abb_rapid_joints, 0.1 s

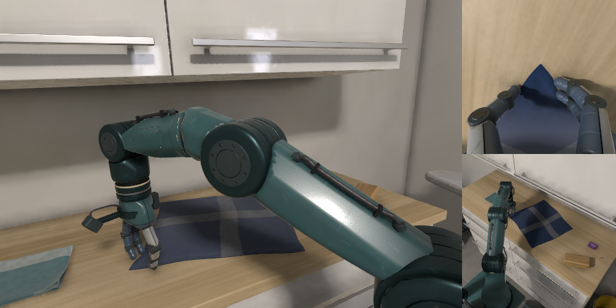R joints -48 12 51 46 0 83 11, 508 361 15, 0 0 -100, 91 41 0, 43, tips 0 -31 122, 10 25 123, -10 28 123. Torso joints 601. Camera 34 369 317, 89 -38 -24, -40 -91 -5
MoveAbsJ [-48.2,12.4,50.8,45.8,-0.1,83.0,11.4], vmax, fine, tool0;
g_MoveTo 43.0;
Set_thumb [0.0,-30.7,122.4];
Set_index [9.7,25.2,123.2];
Set_middle [-9.7,28.2,123.4];
Set_torso [600.5];

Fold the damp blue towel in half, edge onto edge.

g_MoveTo 34.1;
Set_thumb [0.0,-25.7,122.4];
Set_index [9.7,20.2,123.2];
Set_middle [-9.7,23.2,123.4];
